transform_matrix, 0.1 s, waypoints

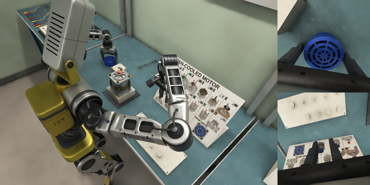R 370 -258 226, 0 0 -100, 0 100 0, 28. L 462 391 28, 0 0 -100, -51 86 0, 100. Base. Camera -79 -614 863, 43 53 -73, 77 -64 0
right matrix: -1.000 -0.003 0.004 0.370 -0.003 1.000 -0.001 -0.258 -0.004 -0.001 -1.000 0.226; gripper: 0.028
left matrix: -0.861 -0.509 -0.001 0.462 -0.509 0.861 0.002 0.391 0.000 0.002 -1.000 0.028; gripper: 0.100
base: 0.000 0.000 0.000

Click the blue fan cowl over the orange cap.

right matrix: -1.000 0.007 0.001 0.370 0.007 1.000 0.002 -0.258 -0.001 0.002 -1.000 0.226
left matrix: -0.856 -0.517 0.001 0.463 -0.517 0.856 -0.007 0.391 0.003 -0.006 -1.000 0.029; gripper: 0.075
